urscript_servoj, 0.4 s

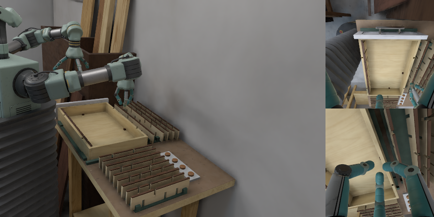R joints 109 41 -111 90 -106 98 -89, 540 -263 150, -1 0 -100, 24 -97 0, 18, tips 0 -21 145, 13 8 144, -13 7 144. L joints 103 19 -77 94 -127 134 33, 476 52 266, 0 0 -100, 100 9 0, 142, tips 0 109 127, 95 -55 129, -95 -55 129. Torso joints 380. Base. Camera -638 -1131 715, 82 44 -37, 50 -86 11
servoj([1.8997, 0.7219, -1.9390, 1.5726, -1.8486, 1.7184, -1.5531]) # right
rq_move(223) # right
set_thumb([0.000, -0.021, 0.145]) # right
set_index([0.013, 0.008, 0.144]) # right
set_middle([-0.013, 0.007, 0.144]) # right
servoj([1.7942, 0.3274, -1.3488, 1.6326, -2.2080, 2.3370, 0.5815]) # left
rq_move(0) # left
set_thumb([0.000, 0.109, 0.127]) # left
set_index([0.095, -0.055, 0.129]) # left
set_middle([-0.095, -0.055, 0.129]) # left
set_torso([0.380])
set_base([0.000, 0.000, 0.0000])

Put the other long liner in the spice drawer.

servoj([1.9115, 0.6891, -1.9744, 1.4486, -1.8154, 1.7127, -1.9963]) # right
rq_move(202) # right
set_thumb([0.000, -0.023, 0.147]) # right
set_index([0.020, 0.011, 0.147]) # right
set_middle([-0.020, 0.012, 0.147]) # right
set_index([0.096, -0.055, 0.128]) # left
set_middle([-0.096, -0.055, 0.128]) # left
set_base([0.000, 0.000, -0.0001])
